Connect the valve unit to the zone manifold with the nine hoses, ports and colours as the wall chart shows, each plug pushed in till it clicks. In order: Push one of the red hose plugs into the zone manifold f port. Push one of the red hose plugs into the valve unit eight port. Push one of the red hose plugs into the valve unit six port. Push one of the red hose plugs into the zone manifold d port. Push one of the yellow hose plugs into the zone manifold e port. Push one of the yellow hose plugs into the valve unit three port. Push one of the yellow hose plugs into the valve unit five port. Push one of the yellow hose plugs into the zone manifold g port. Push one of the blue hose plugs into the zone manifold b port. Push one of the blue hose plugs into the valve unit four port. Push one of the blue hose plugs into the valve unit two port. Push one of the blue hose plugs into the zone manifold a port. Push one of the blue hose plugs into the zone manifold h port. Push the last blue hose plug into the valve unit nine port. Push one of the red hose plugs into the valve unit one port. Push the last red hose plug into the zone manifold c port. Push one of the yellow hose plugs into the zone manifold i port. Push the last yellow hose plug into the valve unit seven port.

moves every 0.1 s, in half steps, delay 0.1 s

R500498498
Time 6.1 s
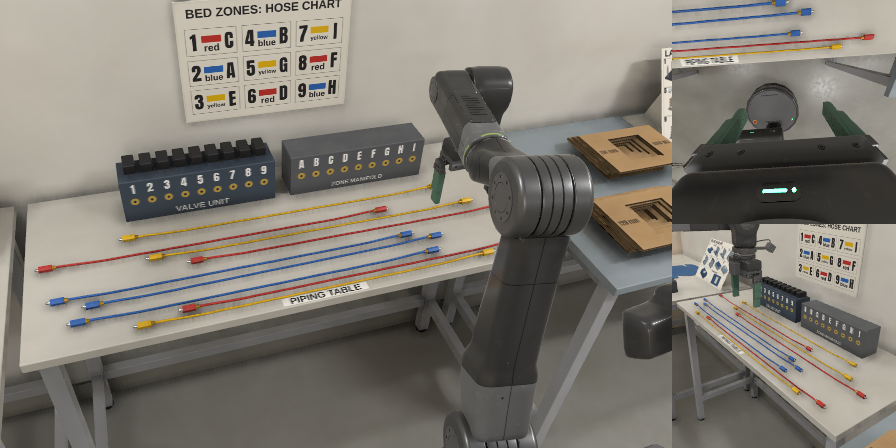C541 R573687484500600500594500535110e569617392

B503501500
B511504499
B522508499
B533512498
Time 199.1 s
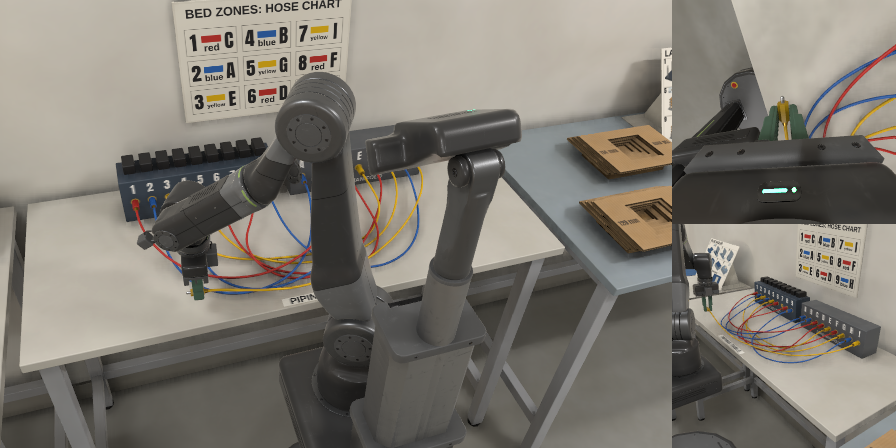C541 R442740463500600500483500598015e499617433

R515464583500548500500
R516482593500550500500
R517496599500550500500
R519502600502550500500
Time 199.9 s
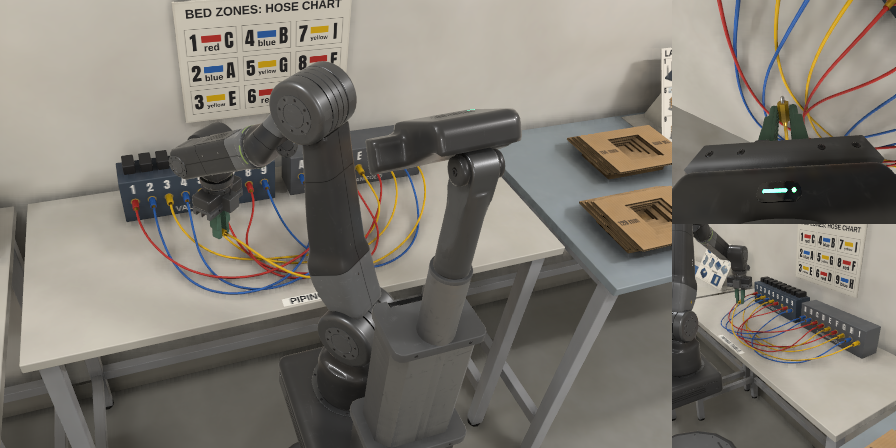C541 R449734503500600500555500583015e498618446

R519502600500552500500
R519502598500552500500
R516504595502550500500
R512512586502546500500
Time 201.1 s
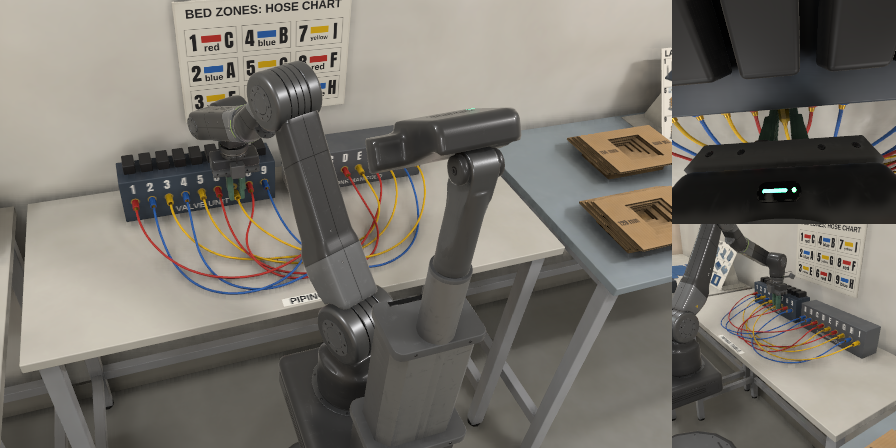C541 R451743545500600499595500533015e485633476

hold
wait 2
R501498496
hold
hold
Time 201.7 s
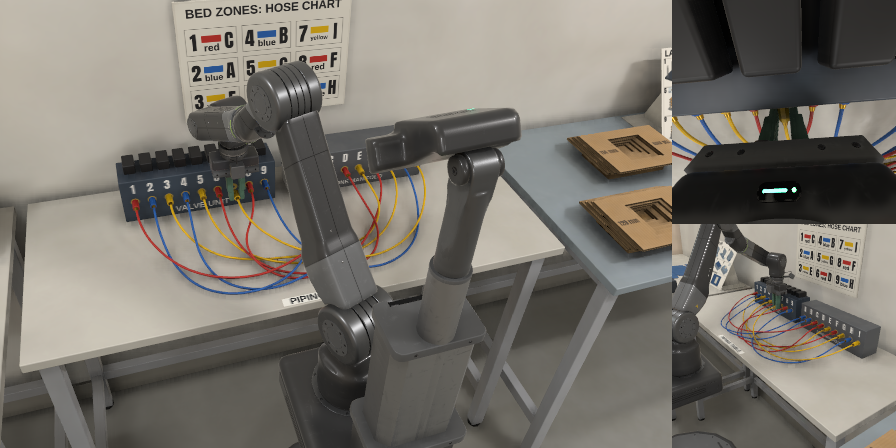C541 R451743545500600500594500533015e485632476

hold
R501498504
R498498511
R497498515
R496498517
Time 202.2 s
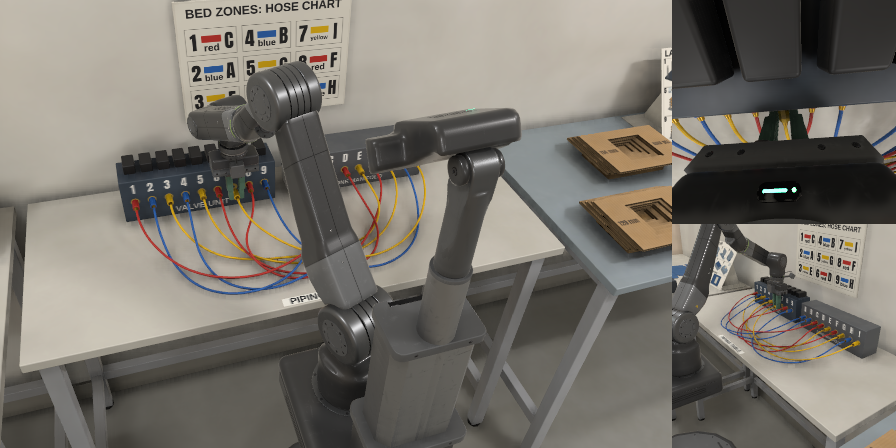C541 R450743546500600500594500533015e485633476

R493498522
R492498527502500501500
R495498522
R496498511
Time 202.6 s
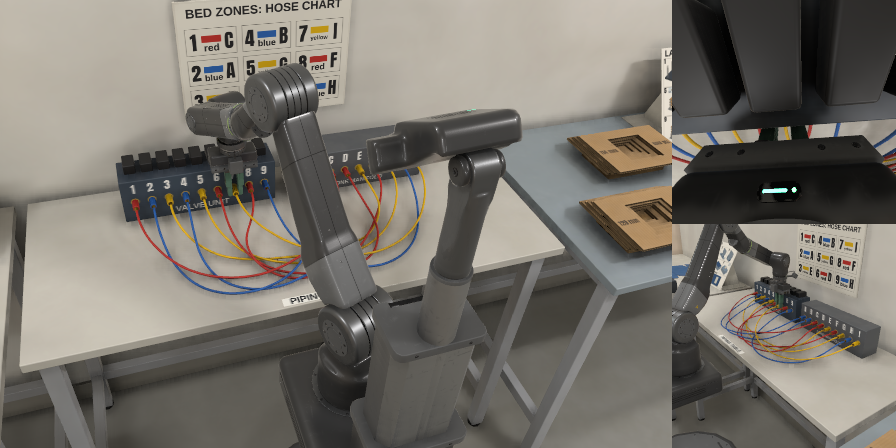C541 R449743550501600499594500533015e483635479

R499498504
R501498498
hold
hold
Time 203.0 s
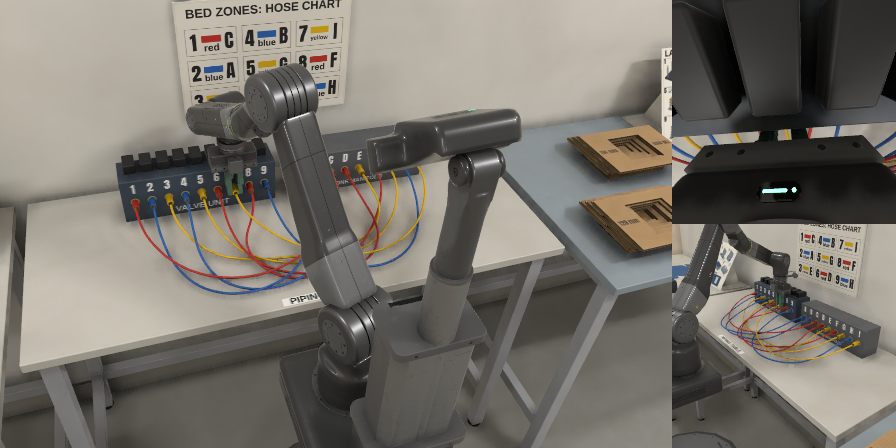C541 R449743550500600500594500533015e484635479

hold
R504498499500500500514
R503498497500500500510
hold
hold
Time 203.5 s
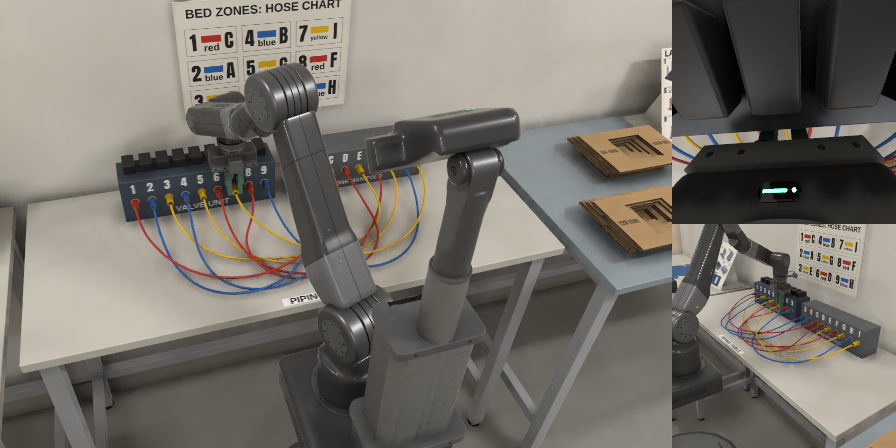C541 R449743550500600500594500533024e484635479

R502498500
hold
hold
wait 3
R504476491
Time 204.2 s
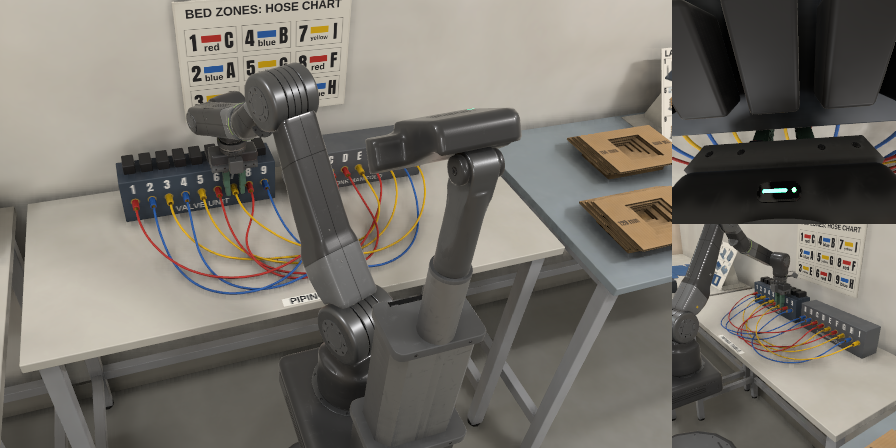C541 R449743550500600500594500533025e484635479

R506452480
R512430464
R519420448500500500508
R523424433
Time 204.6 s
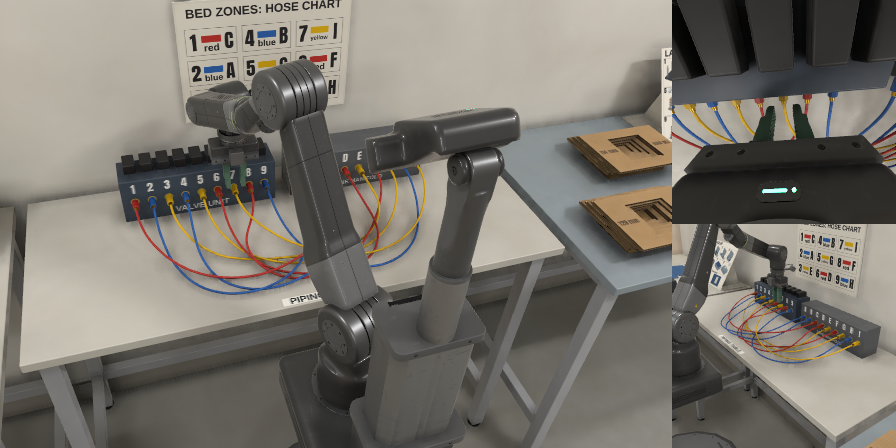C541 R451731544500600500594500533025e488630473

R526436420500500500516
R532452410
R535462403500500500523
R534468402
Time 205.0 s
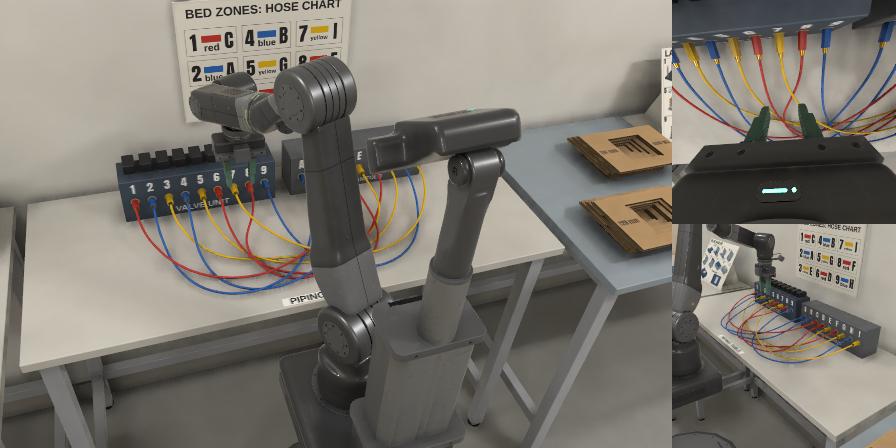C541 R457719527500600501594500533048e498621457

R532470402498500499508
R533472404
R535472403498500500507
R535474403
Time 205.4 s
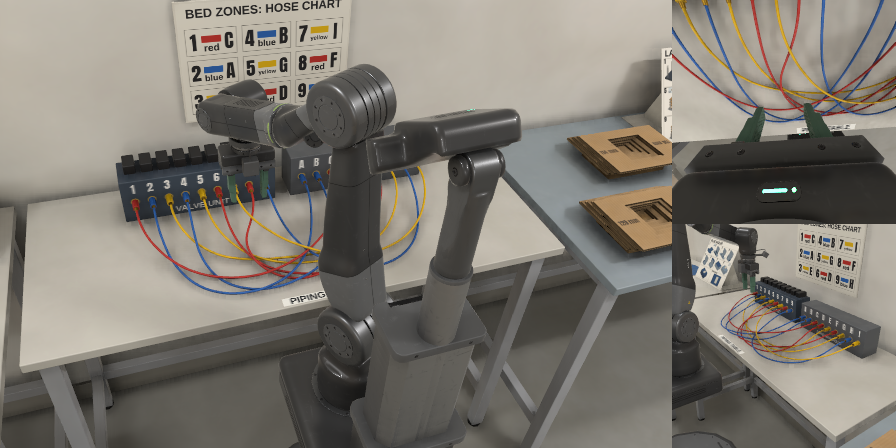C541 R464713505500600500594500533063e512615439

R532474408500500500503
R524480429
R517486451
R509494475
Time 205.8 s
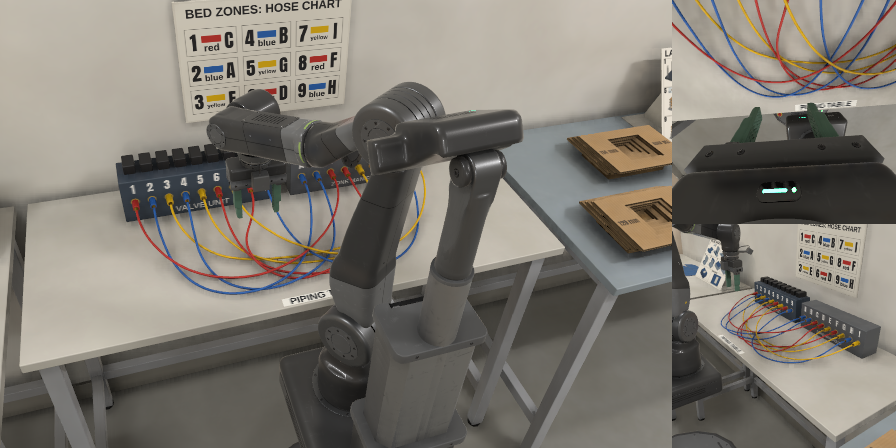C541 R471708488500600501595500533066e528614425

hold
hold
hold
hold
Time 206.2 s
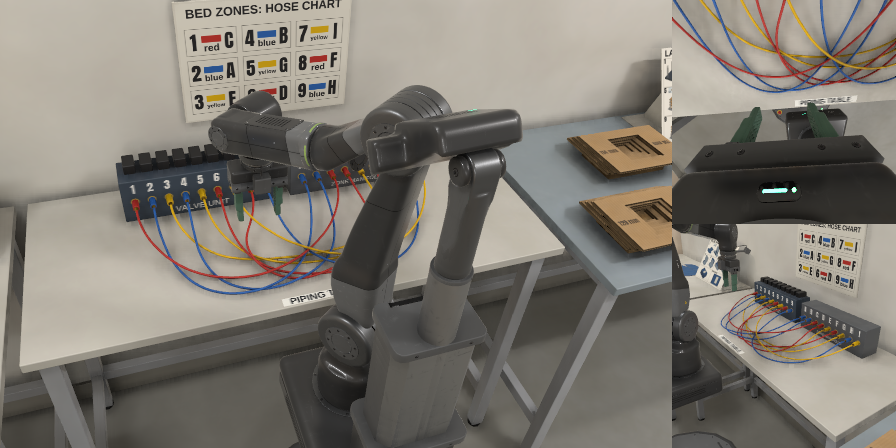C541 R471707486500600501595500533066e530614423

hold
R500500502
hold
hold
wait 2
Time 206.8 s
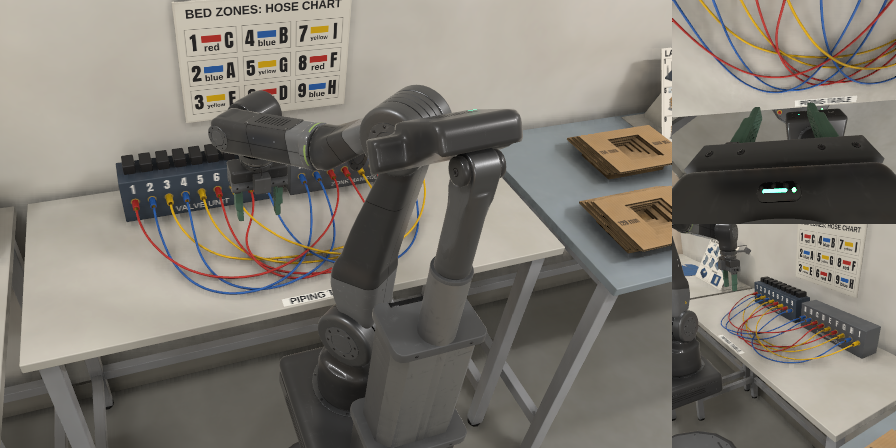C541 R471707486500600500595500533066e530614423

hold
hold
hold
hold
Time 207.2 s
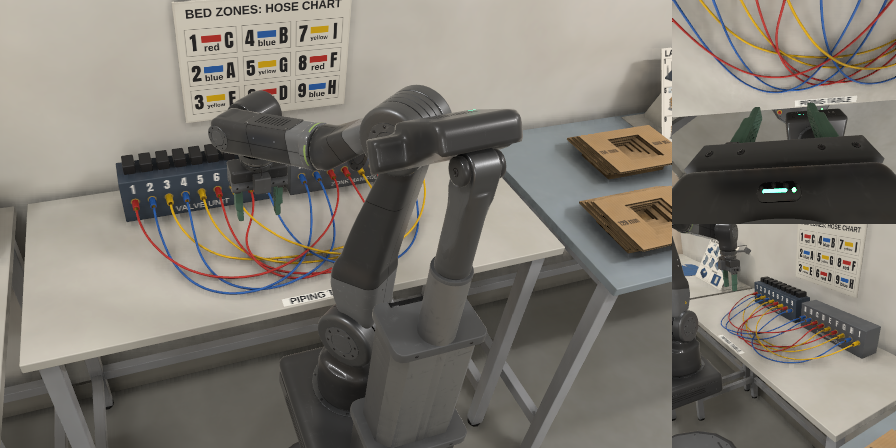C541 R471707486500600500595500533066e530614423

hold
hold
hold
hold
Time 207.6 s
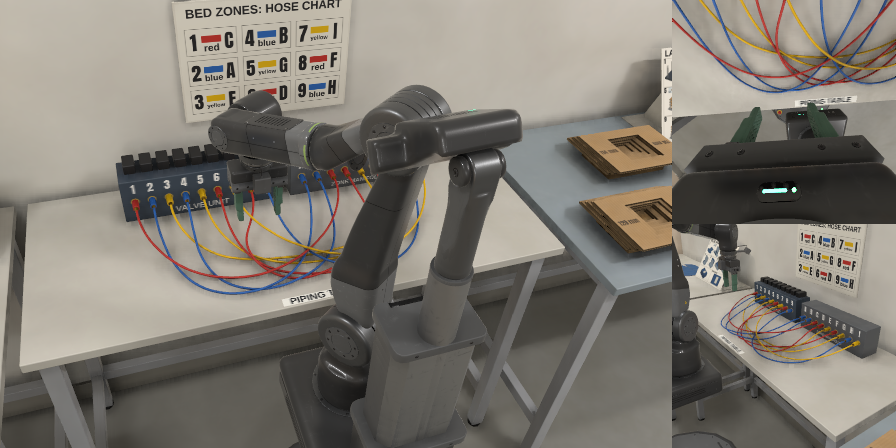C541 R471707486500600500595500533066e530614423

done
